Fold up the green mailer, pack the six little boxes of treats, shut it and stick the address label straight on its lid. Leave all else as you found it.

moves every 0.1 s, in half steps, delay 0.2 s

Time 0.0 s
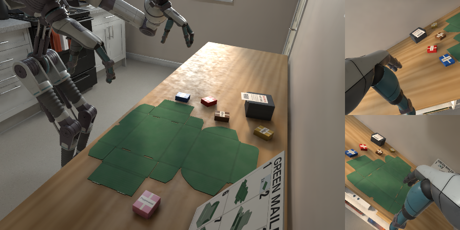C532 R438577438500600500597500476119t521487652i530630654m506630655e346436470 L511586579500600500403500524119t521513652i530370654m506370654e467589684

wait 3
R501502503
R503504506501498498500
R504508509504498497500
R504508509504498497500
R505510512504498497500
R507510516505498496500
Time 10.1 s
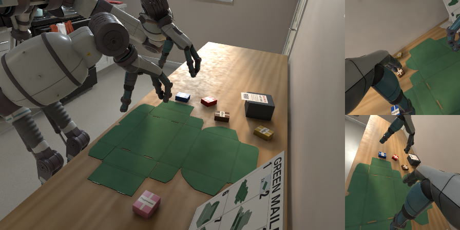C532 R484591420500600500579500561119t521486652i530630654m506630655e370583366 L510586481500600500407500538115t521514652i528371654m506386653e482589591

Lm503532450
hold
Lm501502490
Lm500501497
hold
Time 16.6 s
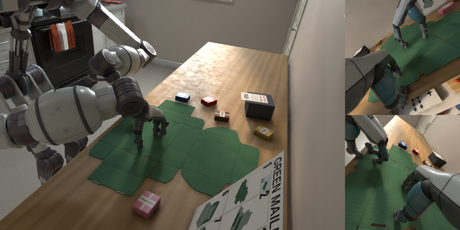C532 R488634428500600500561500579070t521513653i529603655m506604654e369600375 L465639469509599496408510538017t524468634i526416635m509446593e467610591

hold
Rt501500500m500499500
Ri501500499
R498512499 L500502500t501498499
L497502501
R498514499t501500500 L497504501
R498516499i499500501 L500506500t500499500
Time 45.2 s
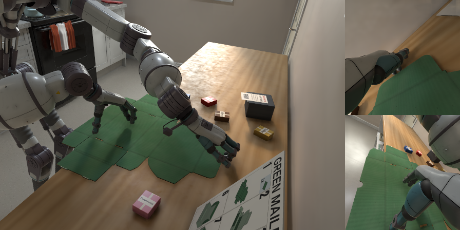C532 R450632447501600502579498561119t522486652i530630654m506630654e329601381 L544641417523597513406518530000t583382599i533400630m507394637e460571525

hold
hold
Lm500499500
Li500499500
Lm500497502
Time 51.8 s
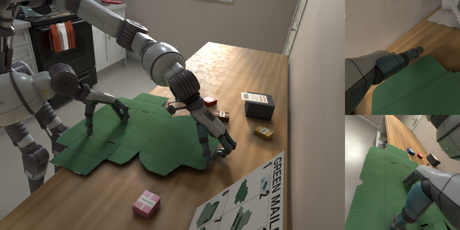C532 R445634450511599497579494561119t522490652i530630654m506630654e322603382 L540637420502600505409500541006t627423596i533399630m507395638e460569529

Rt500503501m501499500 Lt512525493
Lt510524493
Lt509525492
Lt508528490
Lt506527489
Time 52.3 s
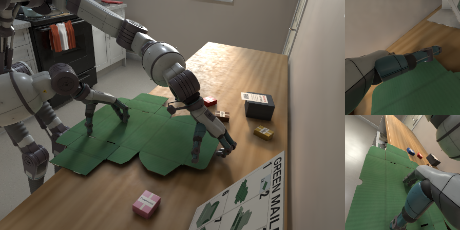C532 R445634450511599497579493561119t522489652i530630654m506630654e322603382 L540637420502600505409500541043t645461585i533399630m507395638e460569529

Rm500499501 Lt504523490
Lt502517492
hold
Rt500502500
hold
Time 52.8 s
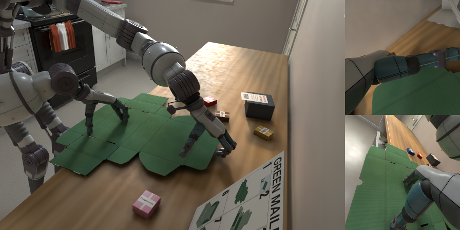C532 R445634450511599497579493561119t522490652i530630654m506630655e322603382 L540637420502600505409500541073t650490572i533399630m507395638e460569529

R500506500500500496500
R500506500499500493500t500503501
R498506499499500493500t500502501m499500500
R498506499498500495500t500502500
R500506500498500495500t500503500m499500499
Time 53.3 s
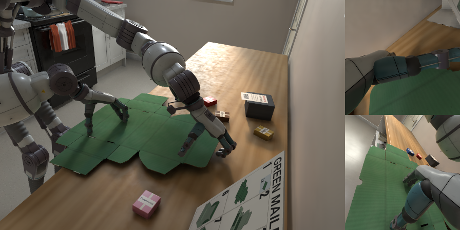C532 R445634450514599496579491561119t522490652i530630654m506630655e320603382 L540637420502600505409500541074t650492572i533399630m507395638e460569529

hold
Rt500504501
hold
hold
hold
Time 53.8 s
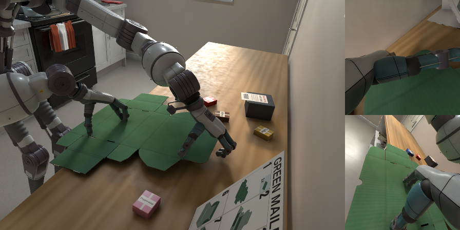C532 R445634450516599495578491561119t522489652i530630654m505630654e319603382 L540637420502600505409500541074t650492572i533399630m507395638e460569529

hold
Rm500500501
hold
hold
hold
Rm501501500
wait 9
Rm499500500
Rm499500499
hold
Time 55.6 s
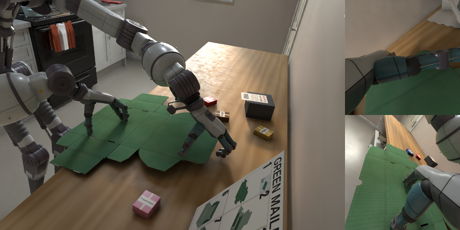C532 R445634450516599495579490561119t522490652i530630654m506630655e319603382 L540637420502600505409500541074t650492572i533399630m507395638e460569529

hold
hold
hold
Rm500500501
hold
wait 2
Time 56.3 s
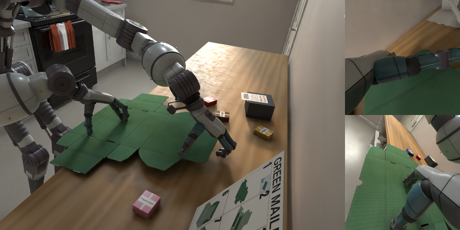C532 R445634450516599495578491561119t522490652i530630654m506630654e319603382 L540637420502600505409500541074t650492572i533399630m507395638e460569529

L486500504
L473500508
L465500510
L466498511
L466498508e510504531
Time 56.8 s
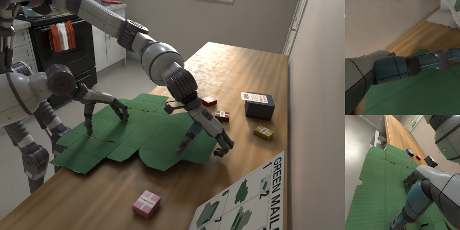C532 R445634450516599495578490561119t522490652i530630654m506630655e319603382 L536637421503600505409500541074t650492572i533399630m507395638e461571534

L468498508
L477490504498502499500
Rm500499500 L490478501497502494500
R502506496503500506500 L493468501
R504506497504500514500 L492460502497502496500
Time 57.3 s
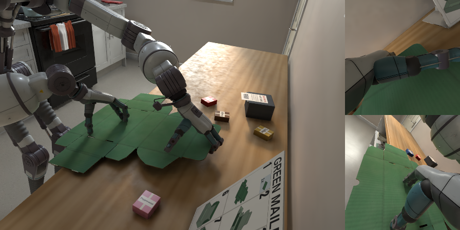C532 R445634450516599495578490561119t522491652i530630654m506631654e319603382 L529634423505600503409503541075t650492572i533397630m507395638e464572541

R505506496505500516500 L492456502497502496500
R506506497506500517500 L491458504498500495500e511480517
R506506497506500517500 L491458504
R504506497506500515500 L488456505499500497500
R501508498503500511500t499497500m500499501 L482448508497500496500
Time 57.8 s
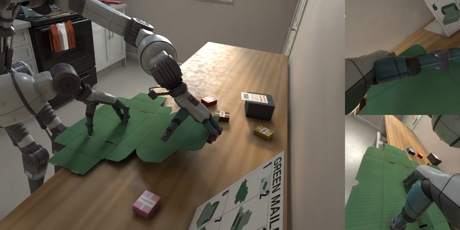C532 R445634449504600501579496561117t522492652i530630654m506631654e325602382 L527623424509600501409507542074t650492572i533399630m507395638e466568545

R501510498t500496500 L475434512497500494500
Rt500495500 L472428514498500492500e516474529
Rt500496499m500499501 L466432516498500495500
Rt500496498 L461436517498500495500
L460438519498500495500
